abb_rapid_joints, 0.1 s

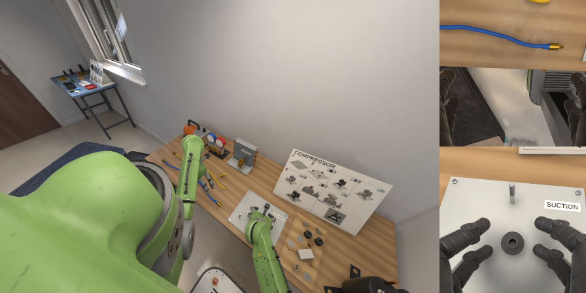R joints -46 -25 47 70 133 72 -64, 467 63 43, 63 8 -77, 13 -99 0, 50, tips 19 -33 146, 18 33 147, -18 33 146, -18 -33 147. L joints 34 -40 90 63 60 -147 115, 359 389 181, 0 0 -100, 0 -100 0, 126, tips 18 74 147, 18 -74 147, -18 -74 147, -18 74 147. Torso joints 780. Base. Camera 96 52 825, 57 44 -69, 61 -79 0
T_ROB_R: MoveAbsJ [-46.5,-25.1,46.5,70.1,132.6,72.5,-64.1], vmax, fine, tool0;
T_ROB_R: g_MoveTo 50.0;
T_ROB_R: Set_thumb [18.6,-33.0,146.5];
T_ROB_R: Set_index [18.4,33.1,146.6];
T_ROB_R: Set_middle [-18.4,32.6,146.2];
T_ROB_R: Set_ring [-18.4,-33.1,146.6];
T_ROB_L: MoveAbsJ [34.4,-40.5,89.8,63.1,59.6,-147.3,115.2], vmax, fine, tool0;
T_ROB_L: g_MoveTo 126.1;
T_ROB_L: Set_thumb [18.4,74.0,146.6];
T_ROB_L: Set_index [18.4,-74.1,146.5];
T_ROB_L: Set_middle [-18.4,-74.1,146.5];
T_ROB_L: Set_ring [-18.4,74.1,146.5];
Set_torso [779.8];
Set_base [0.0,0.0,0.0];

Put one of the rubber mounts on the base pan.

T_ROB_R: MoveAbsJ [-41.3,-18.8,51.3,62.2,140.0,88.2,-80.3], vmax, fine, tool0;
T_ROB_R: g_MoveTo 50.2;
T_ROB_R: Set_thumb [18.6,-32.9,146.4];
T_ROB_R: Set_index [18.4,33.2,146.5];
T_ROB_R: Set_middle [-18.4,32.2,146.2];
T_ROB_R: Set_ring [-18.4,-32.4,145.9];
T_ROB_L: MoveAbsJ [34.4,-40.4,89.8,63.0,59.6,-147.3,115.2], vmax, fine, tool0;
Set_base [-0.1,0.1,0.0];
